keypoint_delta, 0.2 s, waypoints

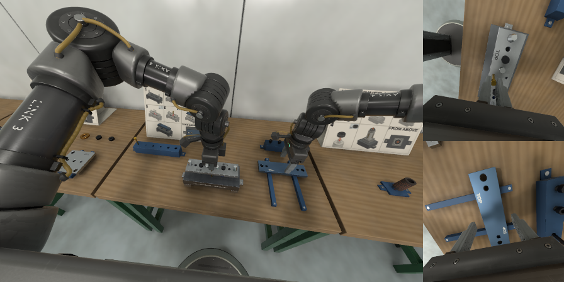R 323 506 361, 0 100 0, 14 0 99, 76. L 1 441 303, 0 100 0, 14 0 99, 11. Base. Camera 578, 0 72 70, 100 0 0

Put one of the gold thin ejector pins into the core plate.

R500499500500501499500501499 L500506500500500496501501505 B500500500
